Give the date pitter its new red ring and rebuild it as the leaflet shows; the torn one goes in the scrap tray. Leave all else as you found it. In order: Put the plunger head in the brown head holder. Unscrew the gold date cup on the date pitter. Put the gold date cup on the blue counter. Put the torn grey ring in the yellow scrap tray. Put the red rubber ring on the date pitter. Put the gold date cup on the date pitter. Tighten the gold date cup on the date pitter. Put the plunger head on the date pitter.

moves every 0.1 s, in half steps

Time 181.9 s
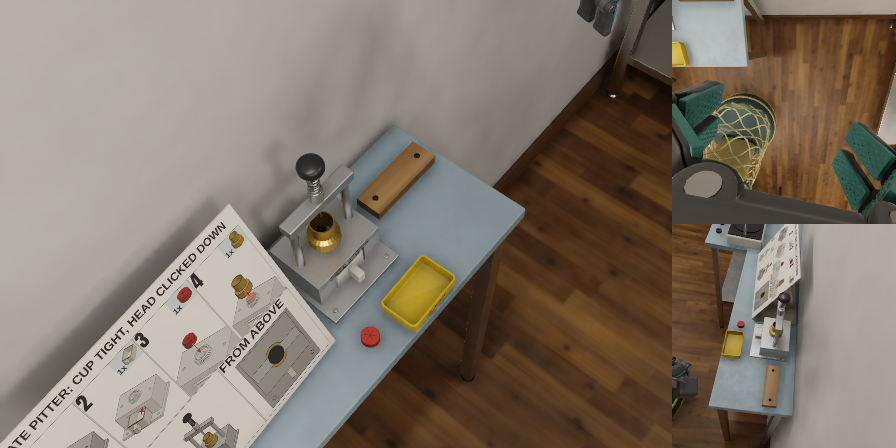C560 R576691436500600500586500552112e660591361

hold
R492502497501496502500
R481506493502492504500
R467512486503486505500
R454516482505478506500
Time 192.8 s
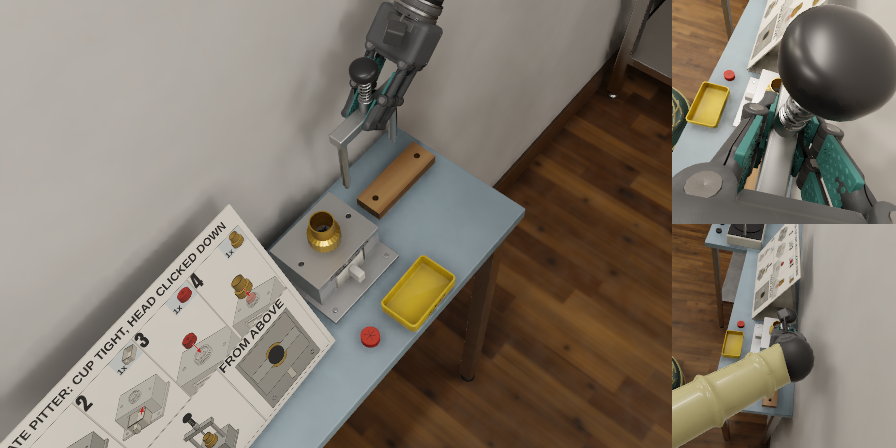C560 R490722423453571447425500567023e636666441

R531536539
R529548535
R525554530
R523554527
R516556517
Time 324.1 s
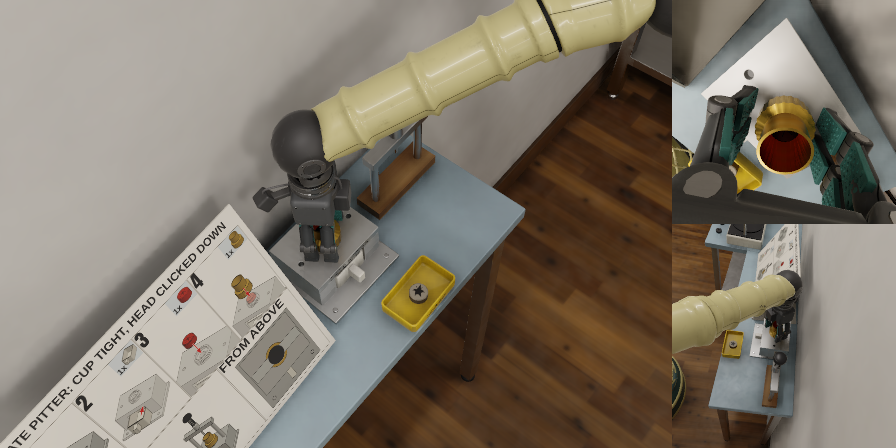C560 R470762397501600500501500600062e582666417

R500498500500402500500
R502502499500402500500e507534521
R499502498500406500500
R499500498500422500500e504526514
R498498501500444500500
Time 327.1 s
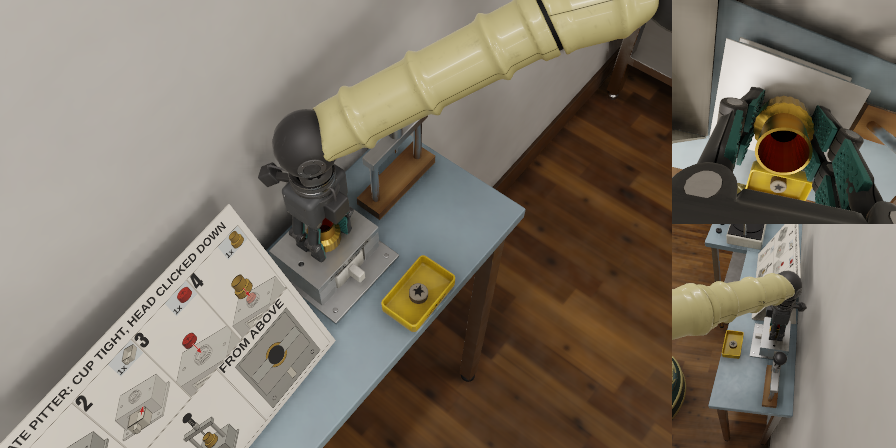C560 R470762397500600500568500573049e581659411

R504498500499562498500
R504498500499562498500e493478479
R504498500502562499500
R504498498502562499500e492476477
R502498499499560498500
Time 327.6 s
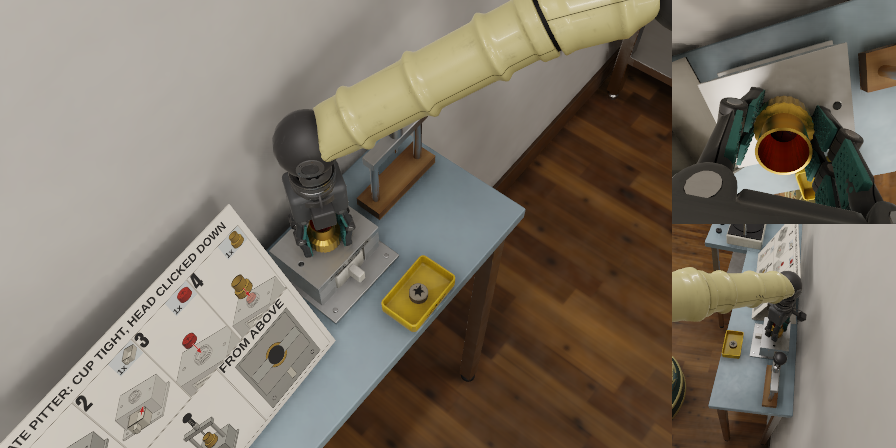C560 R470762397500600500597500523049e579653406

R502498499499548498500
R502498499502534499500
R502498499502518499500
hold
hold
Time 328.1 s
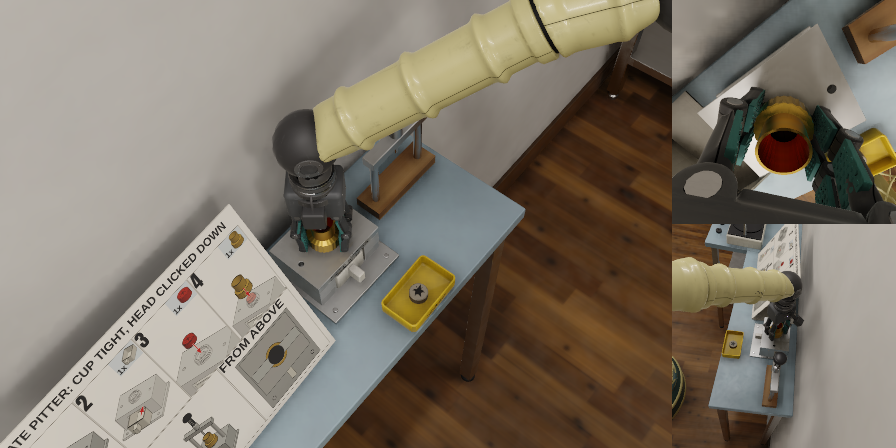C560 R470762397500600500600500495049e578650402

R502498499500500500515
R502498499500500500512
hold
hold
R500500500500496500500
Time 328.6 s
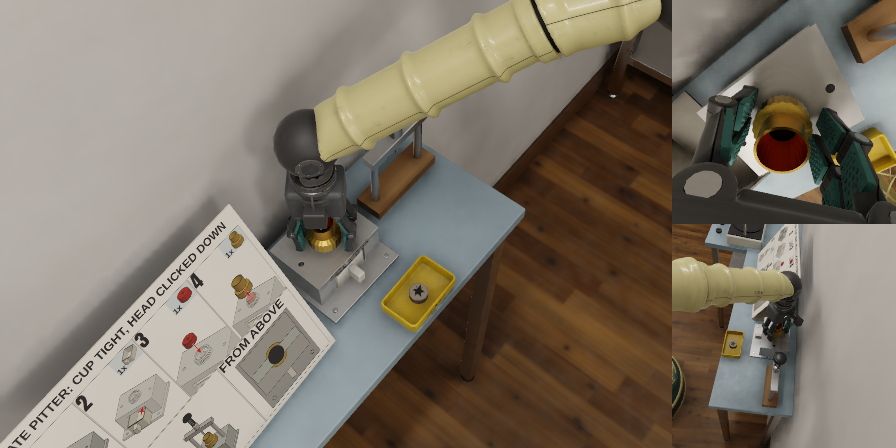C560 R470762397500600500600500495062e578650402

R500500500500476500500e504514514
R500500500500450500500
R500500500500426500500e510530531
R499500498500410500500
R500500500500406500500e510536535
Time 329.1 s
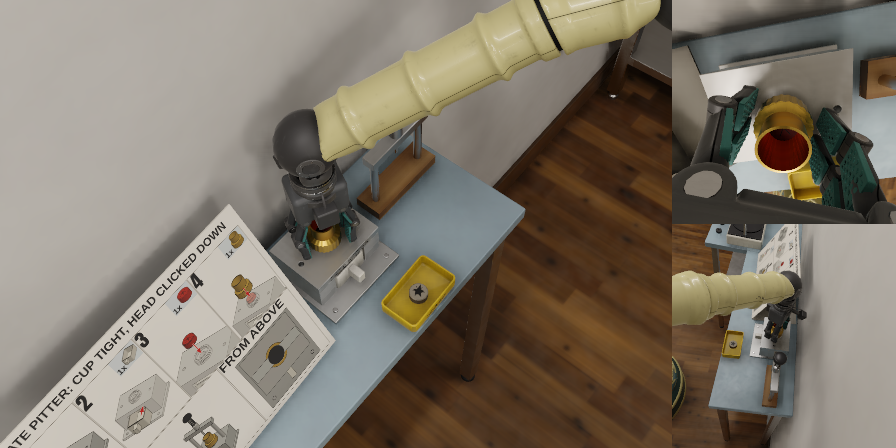C560 R470761397500600500589500546062e580655408

R500502500500404500500
R500502500502402499500e508538532
R502500499502404499500
R502500499500404500500e510534526
R500500500500404500500
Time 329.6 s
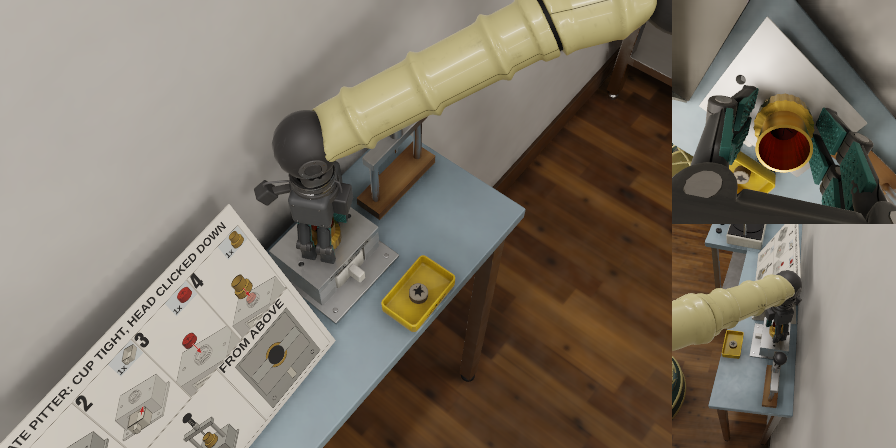C560 R470762397500600501517499599062e583665416

R500502500500404500500e506536523
R499500498500404500500
R499500498500402500500e505534520
R500500500500406500500
R500502500500424500500e503526512
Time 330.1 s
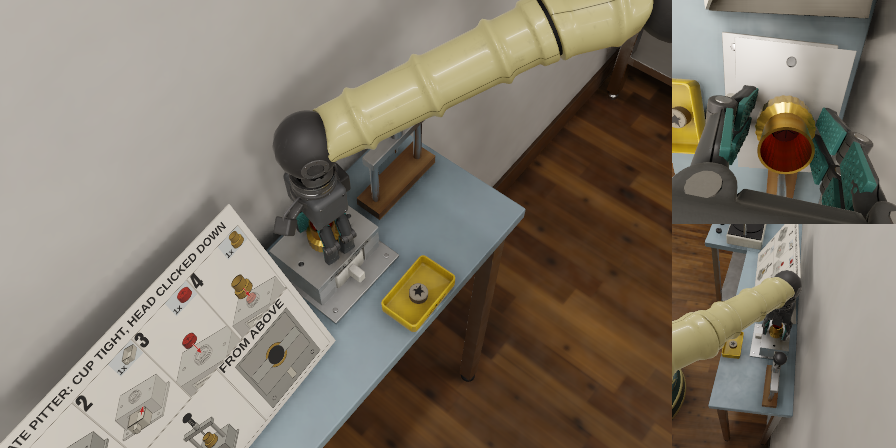C560 R470762397500600500433500574062e584674422

R498500501500444500500
R500500500500470500500
hold
hold
hold
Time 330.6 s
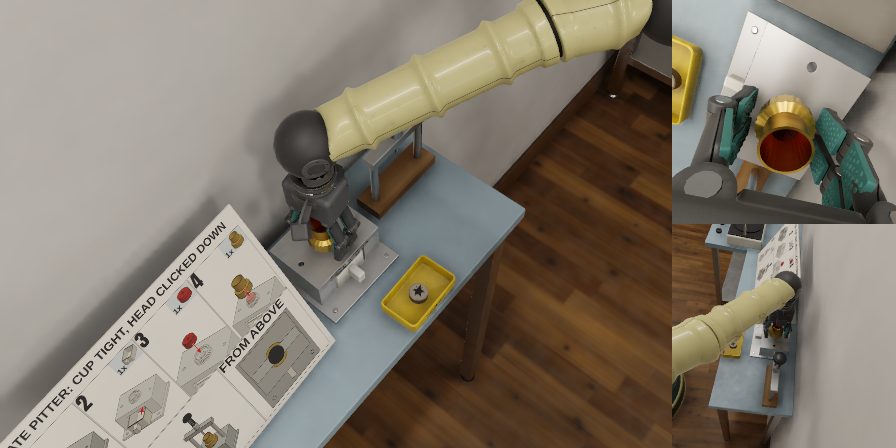C560 R470762397500600500416500554062e585676423

R499500498500500500476
hold
R497500499
hold
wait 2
R501498497500502500500
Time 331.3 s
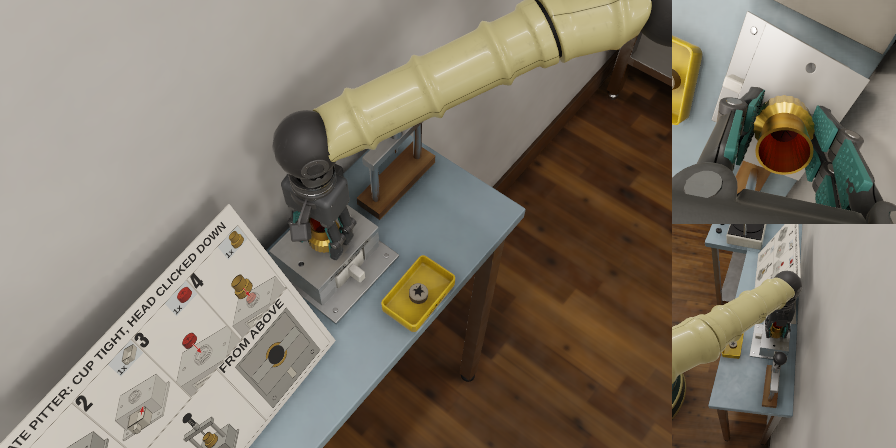C560 R470762397500600500416499554050e584676423

R501498497500508500500
R501498497500514500500
R501498497500520500500e497498499
R501498497500526500500
R499500498500528500500
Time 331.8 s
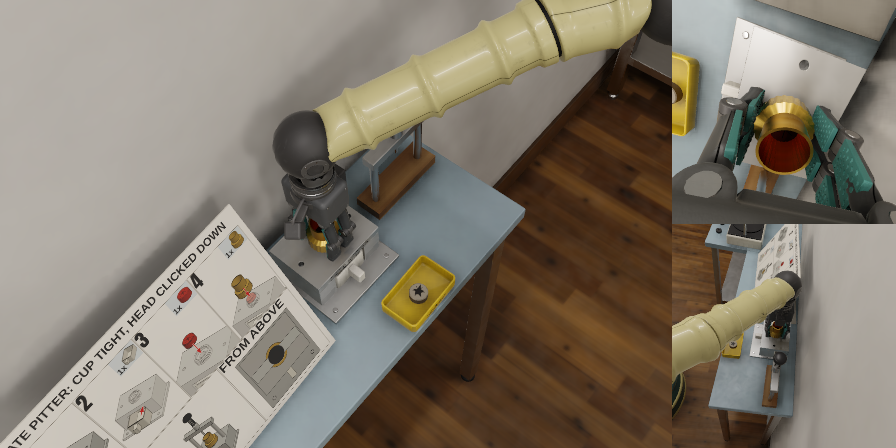C560 R470762397500600501424499566050e584675422

R499500498500528500500
R499500498500528500500
R499498498500528500500e499494498
R499498498500530500500
R502498499500528500500
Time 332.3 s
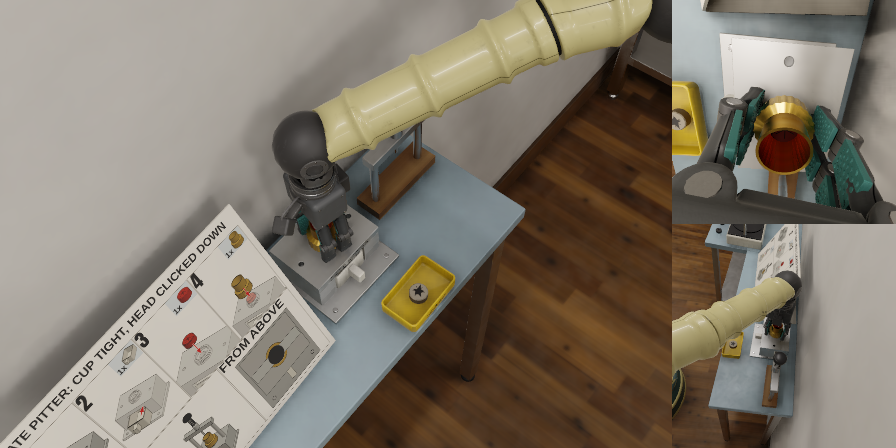C560 R470762397500600501443499582050e584672421

R502498499500522500500
R502498499500516500500
R499498498500512500500
R499498498500512500500
R499498498500512500500
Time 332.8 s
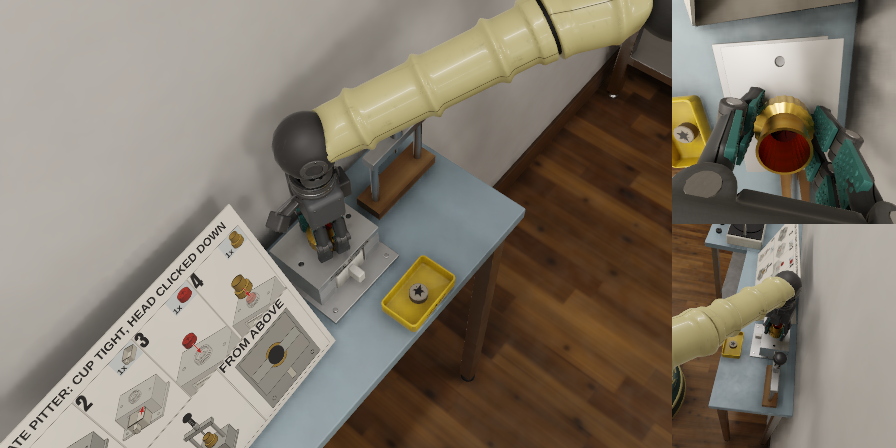C560 R470762397500600501454499589050e583671420

R502498499500512500500
R500500500500498500500
hold
R500500500500498500500
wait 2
R500500500500502500500
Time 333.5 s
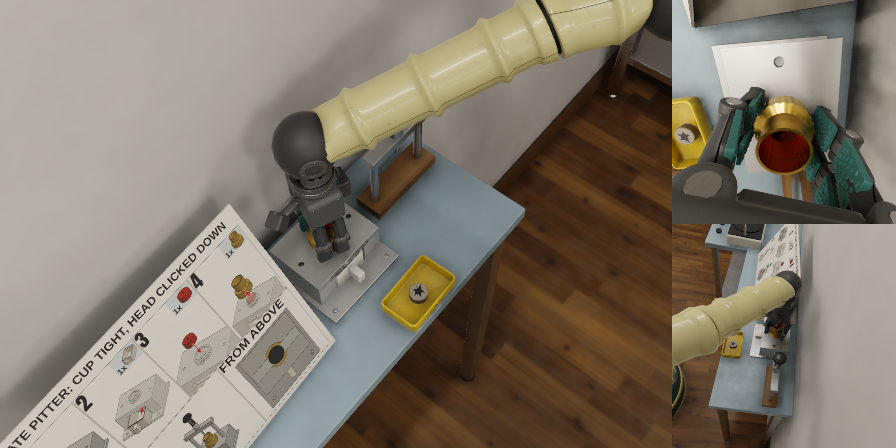C560 R470762397500600501455499589050e583671420

R499500498500504500500
R499498498500506500500
R499498498500508500500
R499498498500508500500
hold
R500498500500506500500
hold
R500500500500506500500
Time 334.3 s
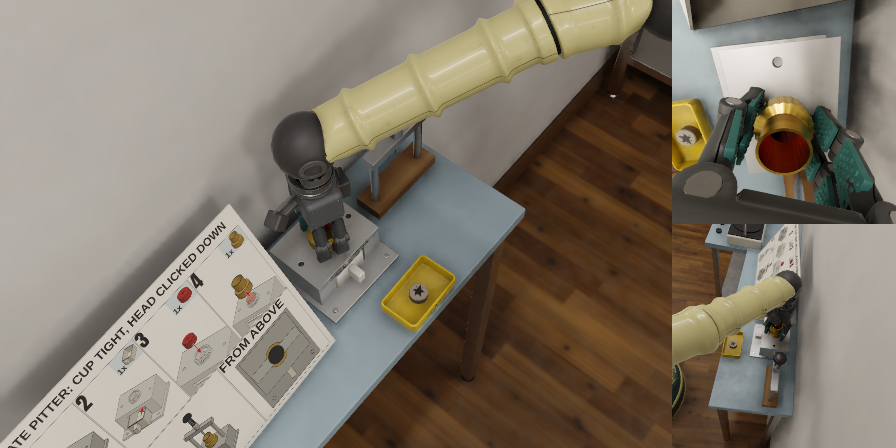C560 R470762397500600501457500590050e583670419

hold
R500500500500508500500
hold
R499500498
R499500498500504500500
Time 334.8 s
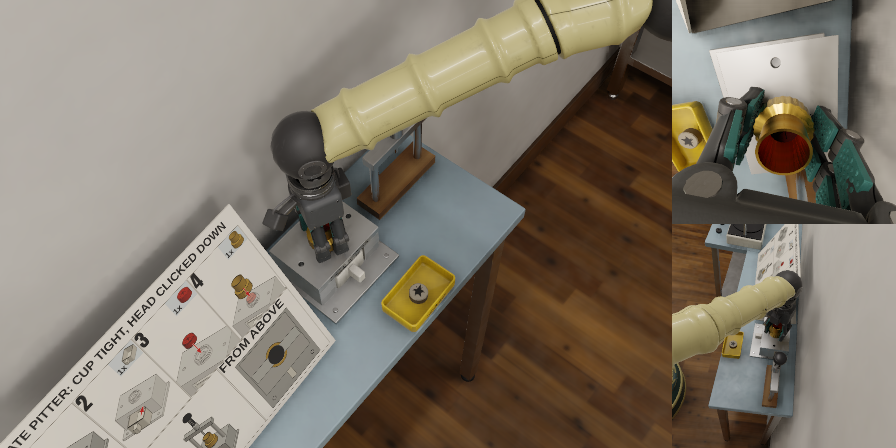C560 R470762397500600501460500592050e583670419

R501500497500504500500
hold
R501500497500504500500
R502500499500506500500
R502500499500508500500
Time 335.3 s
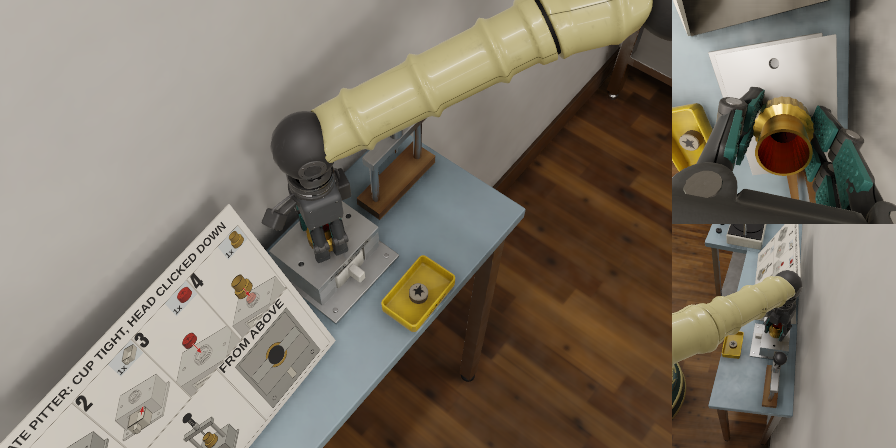C560 R470762397500600501462499592050e583670419

hold
R502498499500506500500
hold
hold
R501500497500502500500
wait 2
R499498498500504500500
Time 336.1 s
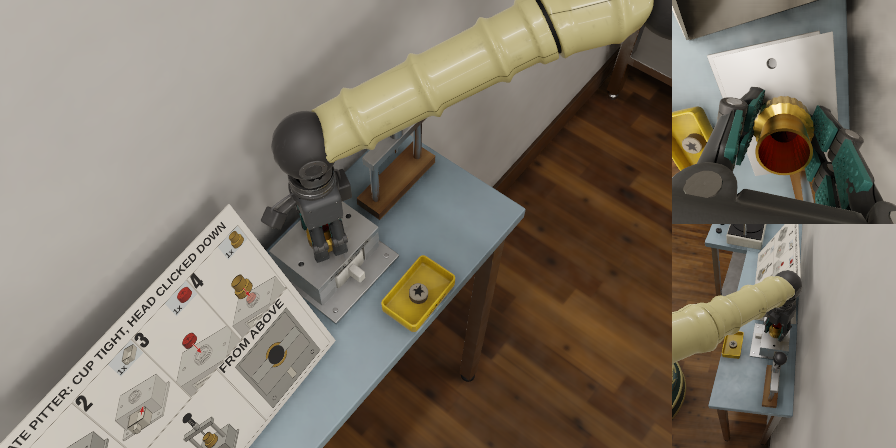C560 R470762397500600501465499594050e583669419

R499498498500506500500e498504501
R499500498500506500500
R499500498500506500500
R499498498500508500500
R501498497500508500500
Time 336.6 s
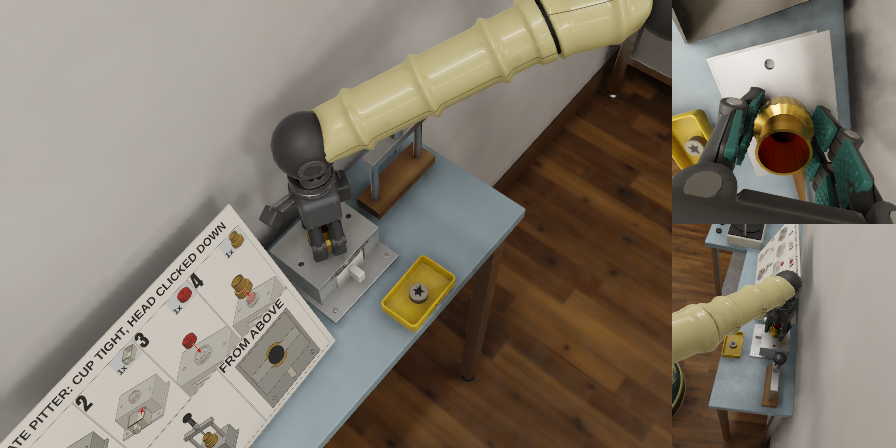C560 R470762397500600501469499595050e583669419

R502498499500506500500
R502500499500506500500
R502500499500506500500
hold
R502500499500504500500
hold
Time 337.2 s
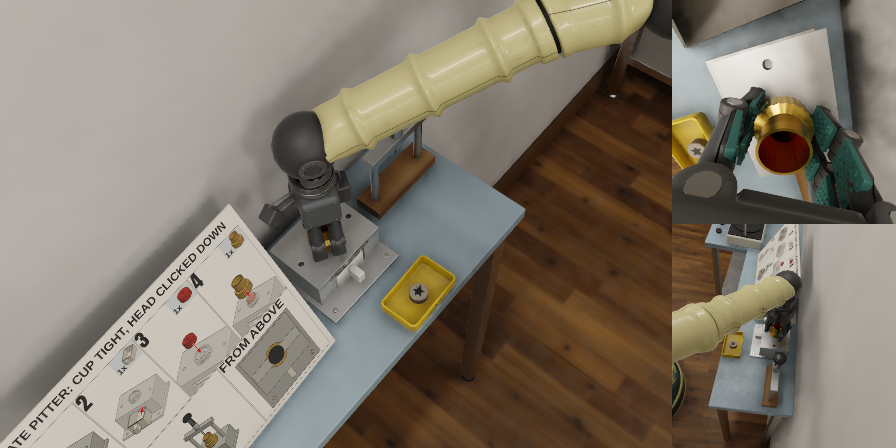C560 R470762397500600501472499596049e583669419

R502500499500504500500
R502500499500506500500
hold
hold
R500500500500502500515
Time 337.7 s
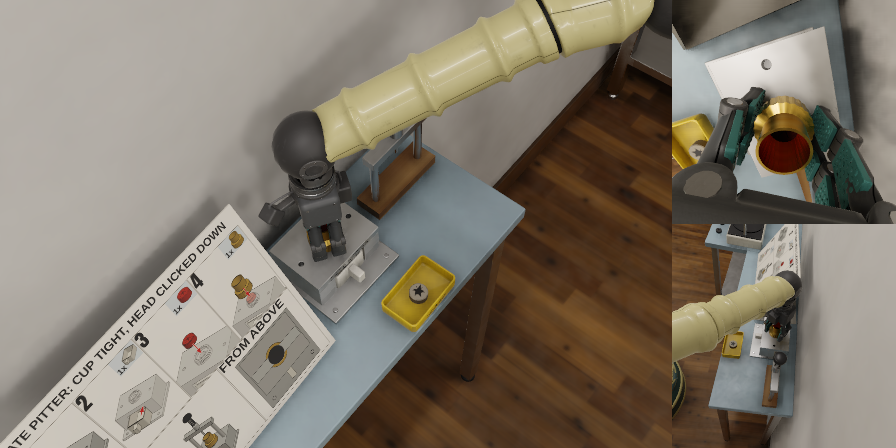C560 R470762397500600501474499597049e583669419

hold
hold
hold
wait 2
R500498500
R502490499
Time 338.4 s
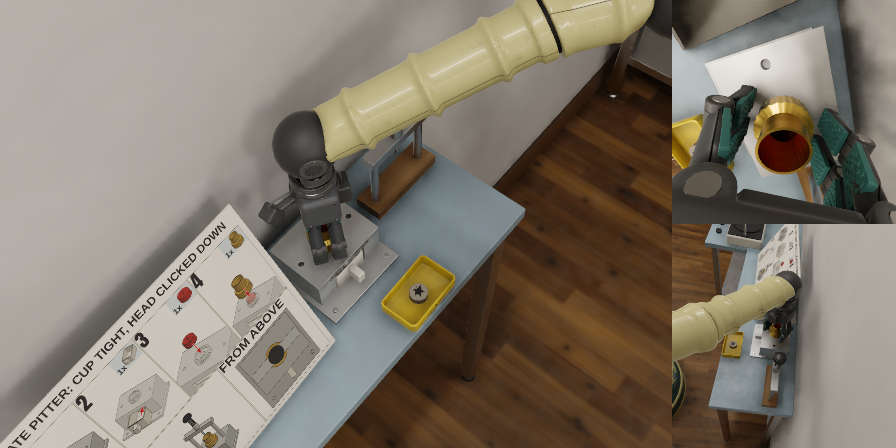C560 R470762397500600501475499597064e583668419

R502478499
R502460499e505484497
R500446500
R498440501
R497442499e507478492
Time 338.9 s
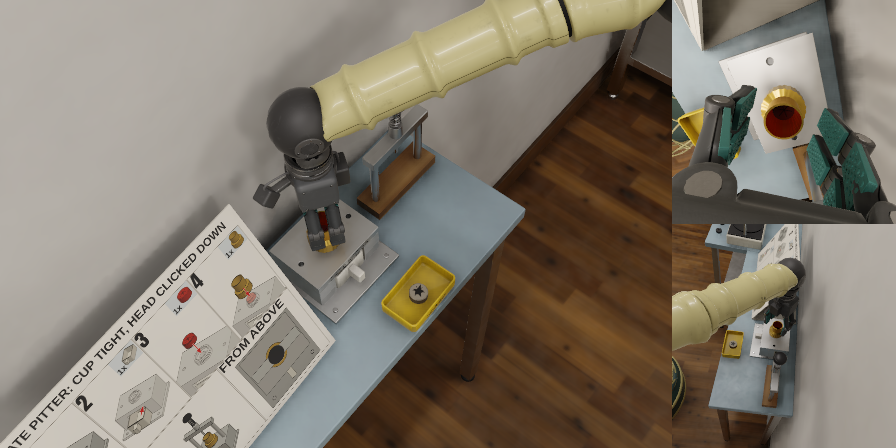C560 R470749397500600501475499597064e585663417

R499464498
R501488502
hold
R500500500
R504498498500500500492
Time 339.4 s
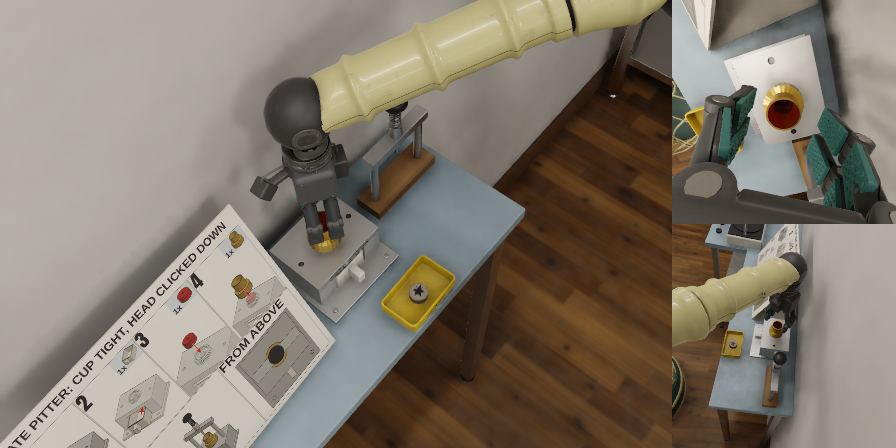C560 R470746397500600501475499597064e586661417

R515492495
R532484492498498505500
R552474489498498510500e562476529
R568468490496498511500
R575472501493498514500
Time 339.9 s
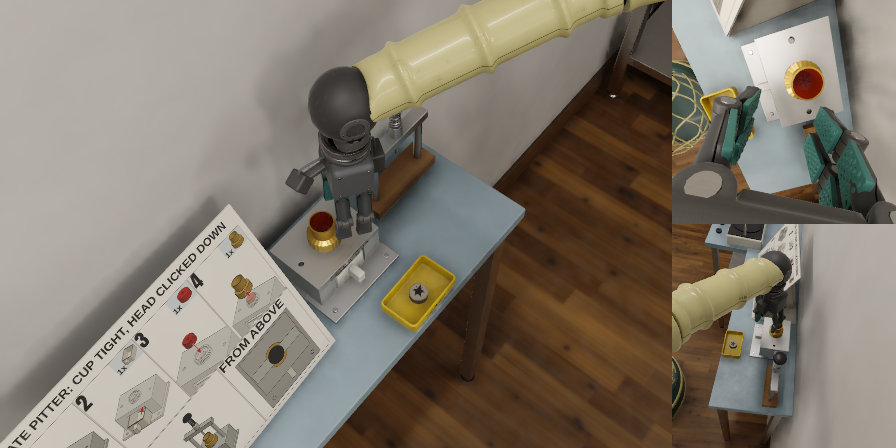C560 R483740395493600499473499596056e598656422

R578478510494498516500e604488544
R579482519494498516500
R580482520492496517500
R580482520493496519500e619508542
R582486524493496519500
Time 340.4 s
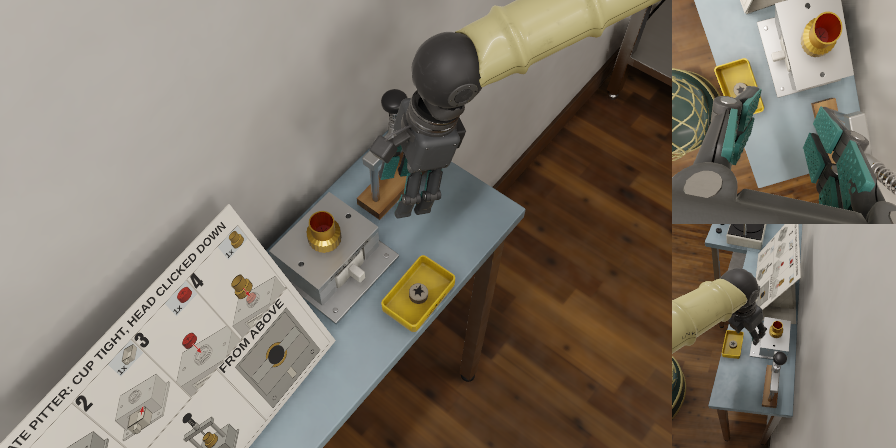C560 R504735400476597493471499596056e629654433

R572488542492492517500
R561490556490488518500e612548537
R551492562491486519500
R548494566491486519500e600566531
R548490566491486519500
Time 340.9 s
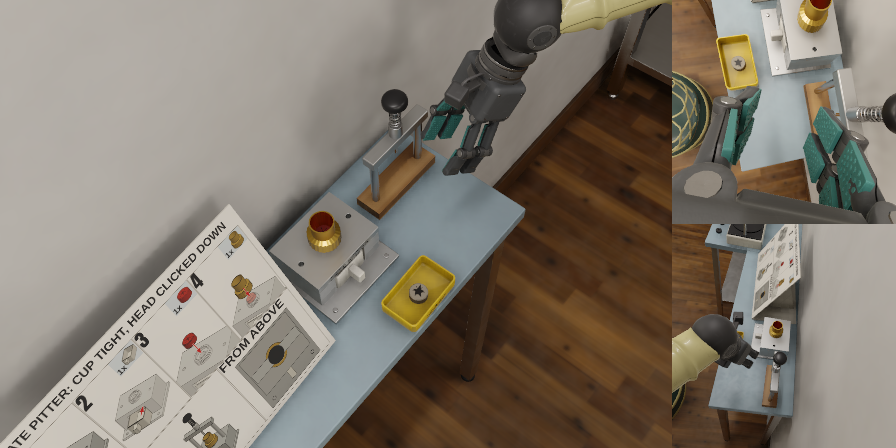C560 R520732416460590482460500592056e659666442

R545490565491486519500
R528492564490482518500e563570517
R508500560490478516500
R490504560490476516500
R480502558490476516500
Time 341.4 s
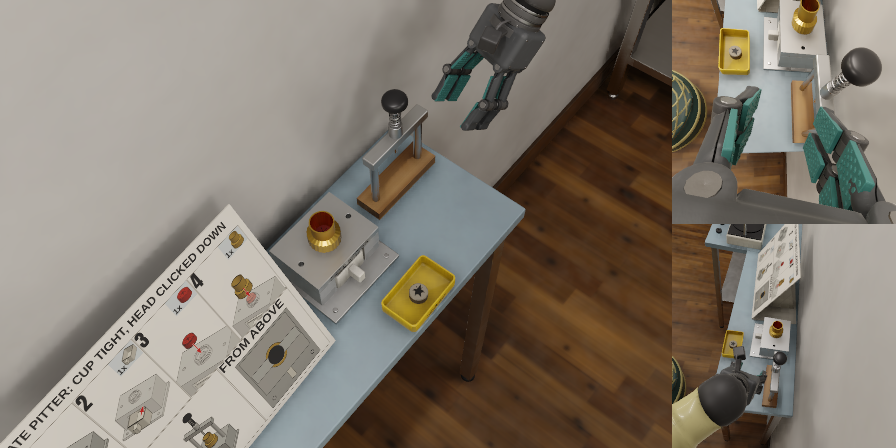C560 R524731433451580466443500582056e673684447

R478502557491476513500
R474504554491476513500e467556515
R458512542492478510500
R445522528493480508500
R447520514496486506500
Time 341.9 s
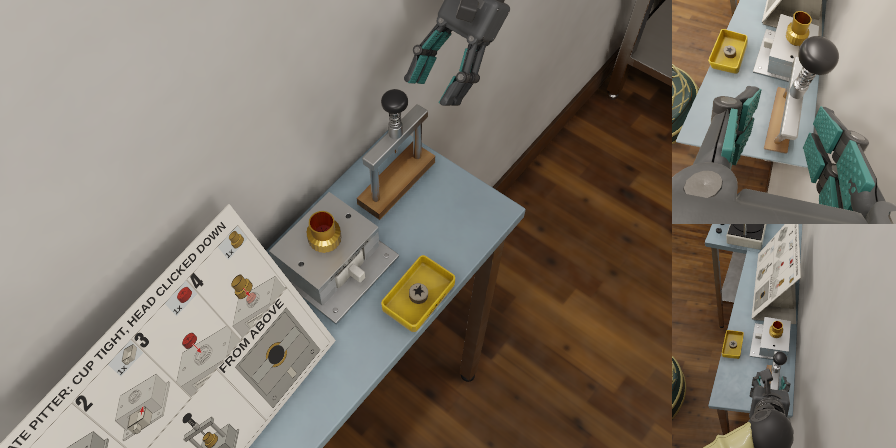C560 R514735444453572449427500568056e661697451

R463512506497492503500
R485504500499496503500
hold
hold
hold
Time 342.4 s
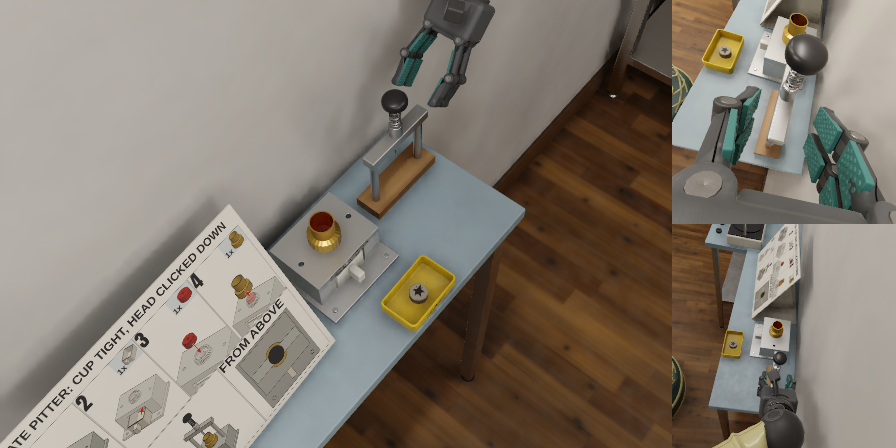C560 R510736445453571447425500566056e655700451

hold
hold
R499498498
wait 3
R493506494500500500486
R486514489e489512501
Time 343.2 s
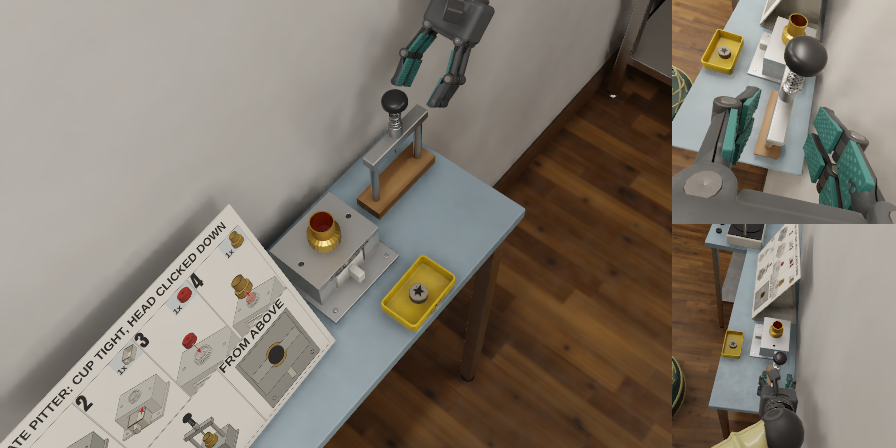C560 R510736444453571448425500567056e655700451

R481526482
R478532475
R474536472
R473540471
R471540471
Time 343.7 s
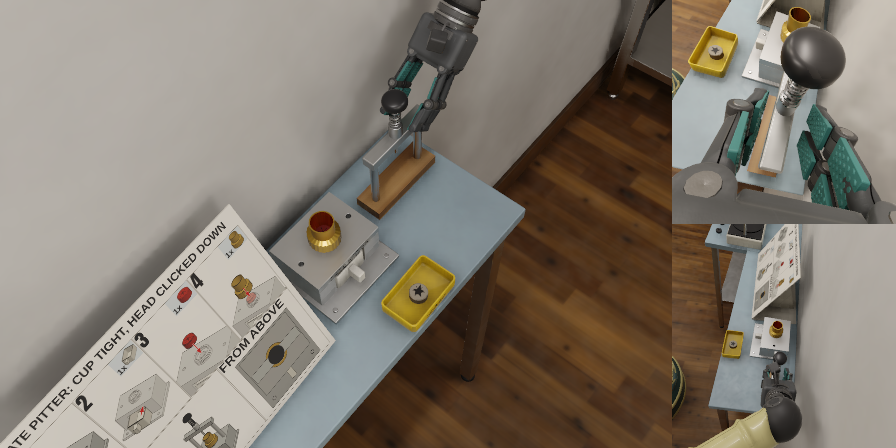C560 R504744439453571447425500566042e650703451

R474534472e478518501
R479524479
R487516486
R493508494
hold
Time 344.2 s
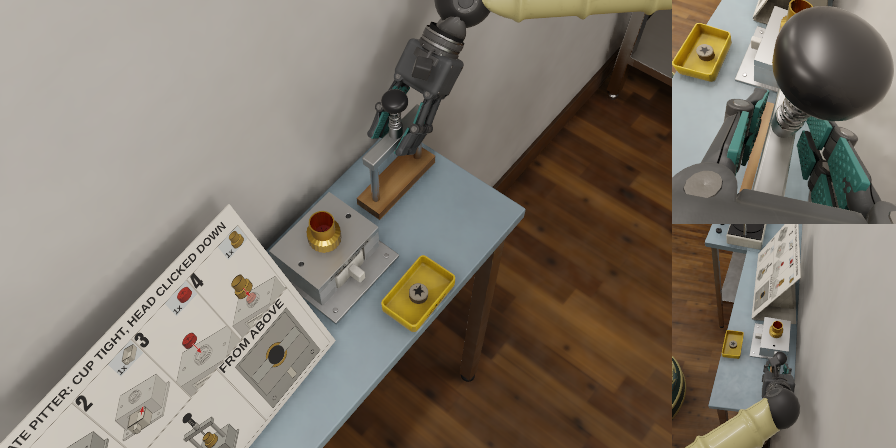C560 R499751433453571447425500566042e646706451

hold
hold
R504500498499500498460
R505500497499500498460
R503498497500500500460
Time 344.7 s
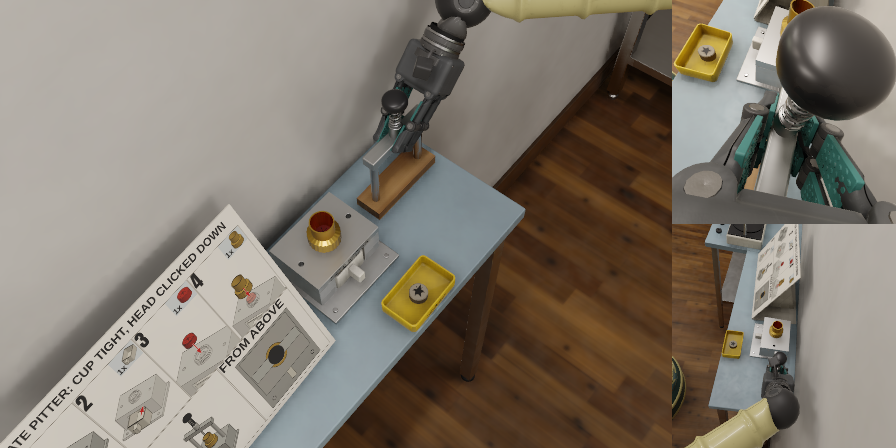C560 R500751433453571447425500567023e646706451

hold
R499498498
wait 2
R500486500
R500472500
R500456500
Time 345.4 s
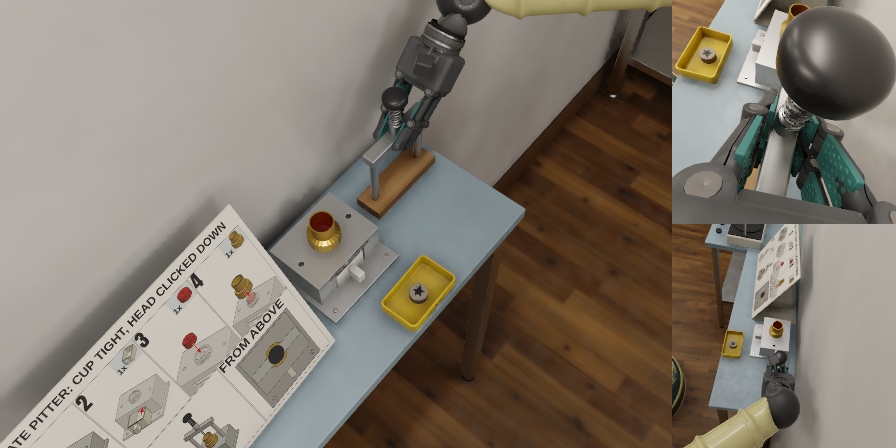C560 R499748433453571447425500567023e646704451

R499446498e501480497
R497440495
R494440492
R491440489
R489444485
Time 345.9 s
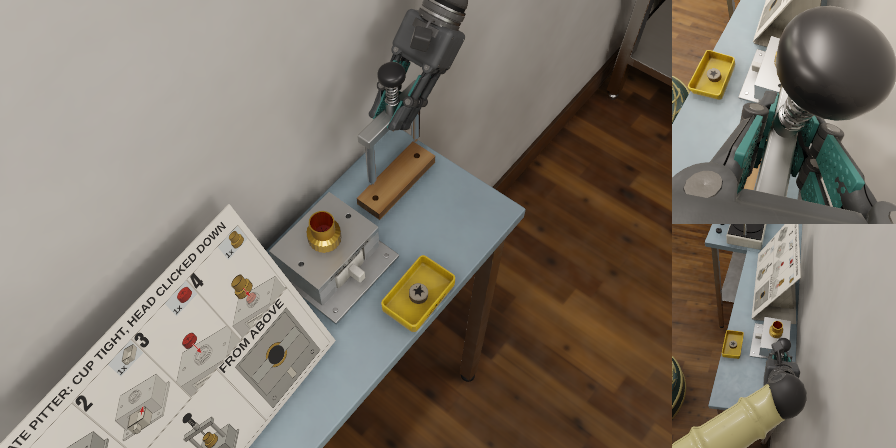C560 R498733432453571447425500566023e645697450

R484448481e487480495
R480454476
R474462468
R471468461
R469470457
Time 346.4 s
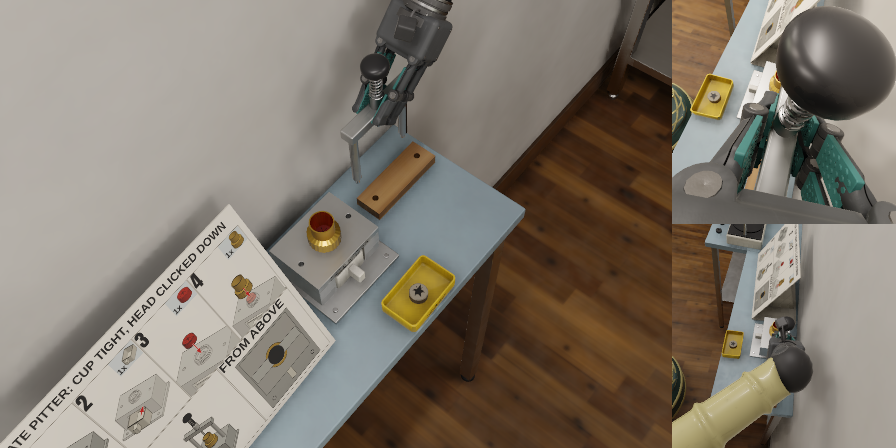C560 R492722424454571447425500566023e639691448

R469470457
R469476457e471488494
R468482455
R465490452
R465494452
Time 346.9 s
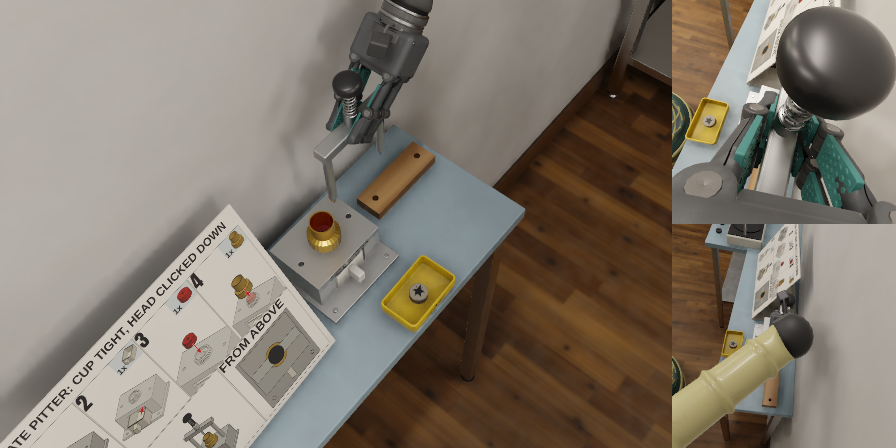C560 R483717412453571447425500566023e630686446

R465494452
R467498453e466496489
R466508456
R466520460
R472530469
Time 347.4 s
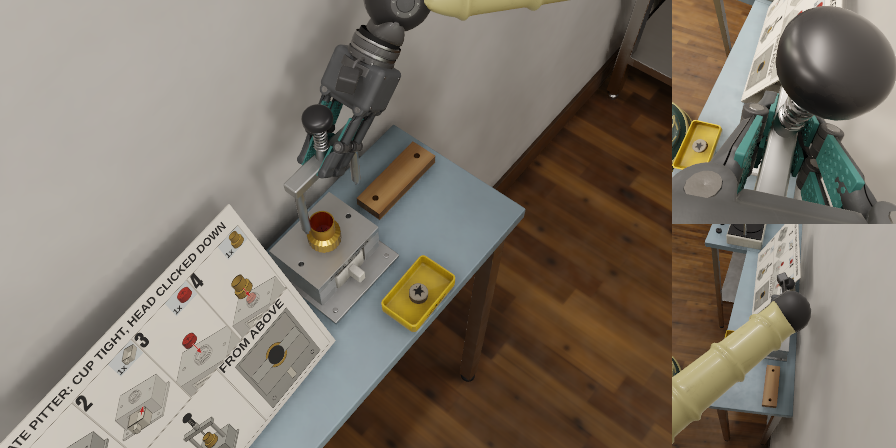C560 R474719400454571447425500566023e620685443

R481542478
R489548490
R497552497e496532506
R499540498
R500526500
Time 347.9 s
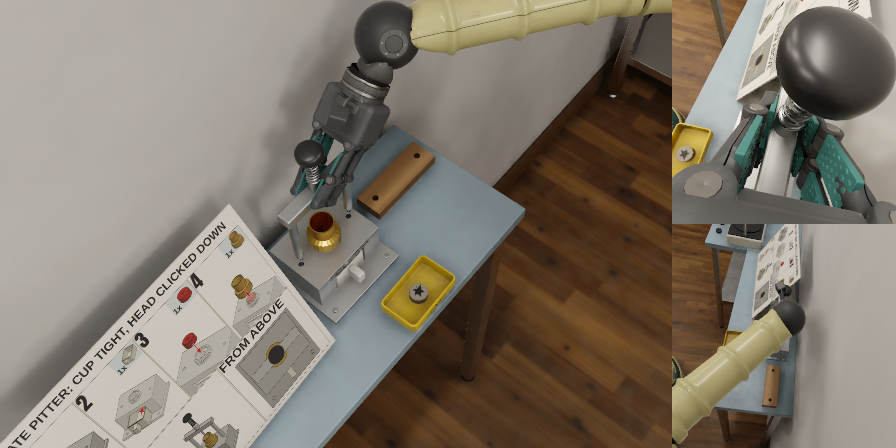C560 R471731397453571447425500567023e617691443

R500510500
hold
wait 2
R500498500
R498502501
R498504501
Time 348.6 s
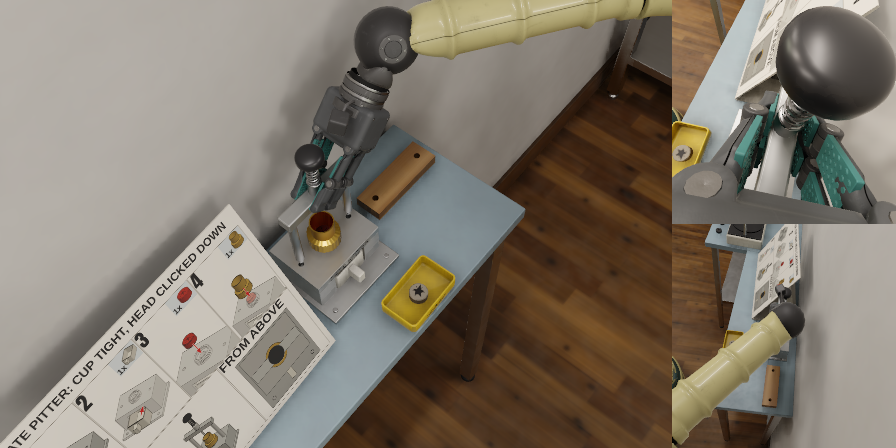C560 R470733397453571447425500566023e617691443

R497504499
R500504500
R500504500
R501504502
R502504499
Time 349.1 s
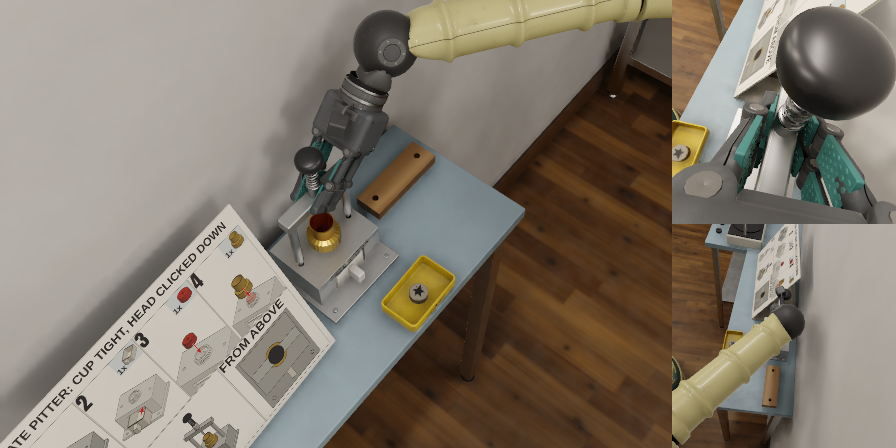C560 R470735397453571447425500566023e616692443

R502504499
R500504500
R500504500
R499506498
R499506498
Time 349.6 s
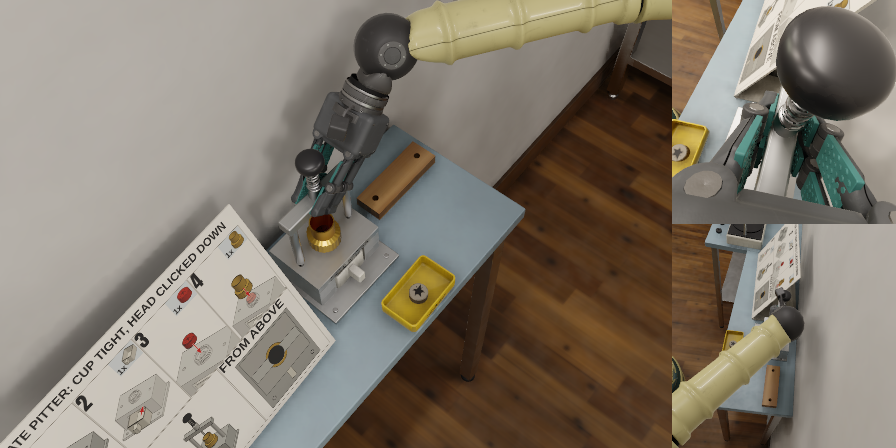C560 R470736397453571447425500567023e616693444

R500506500
R500508500
R500498500
hold
hold
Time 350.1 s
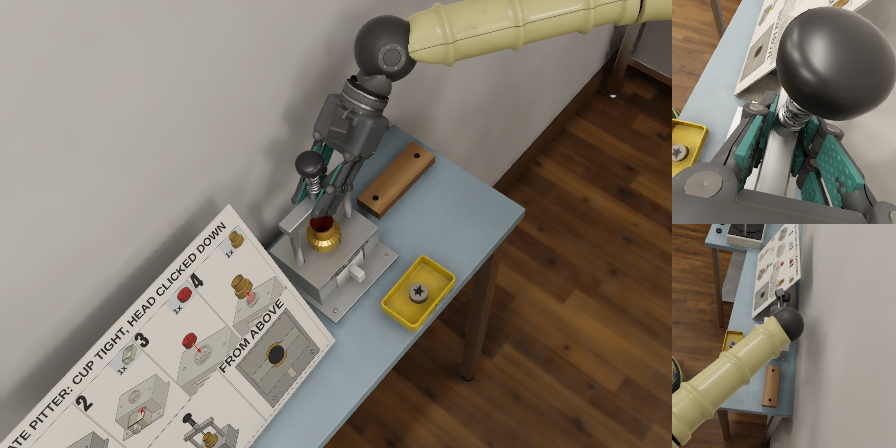C560 R470737397454571447425501566023e616693444

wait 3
R500496500
hold
R500498500
R500500500
R500502500
R500504500
R500506500
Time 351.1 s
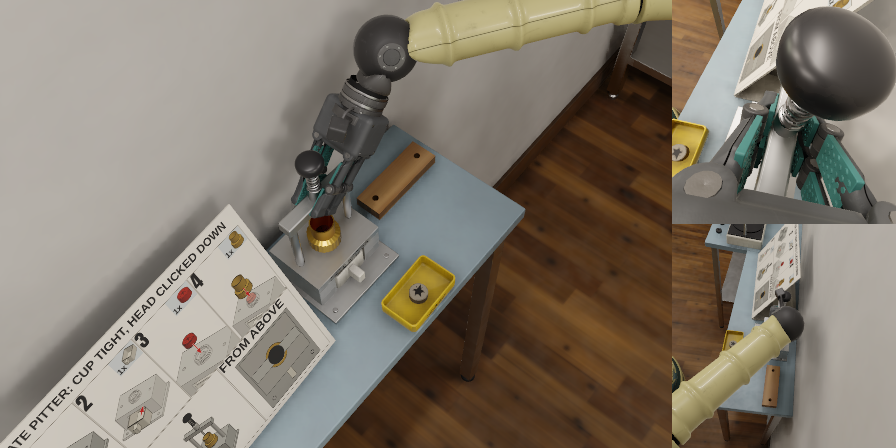C560 R470737397454571447425501566023e616693444

R500506500
R499508498
hold
R500510500
R500512500
R500514500
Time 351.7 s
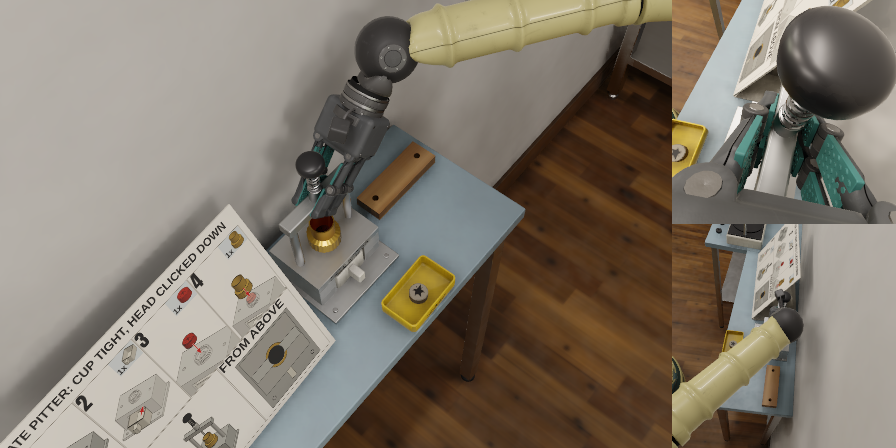C560 R470737397453571447425500567023e617693444

R500514500
R502516499
hold
R499514498
R499512498
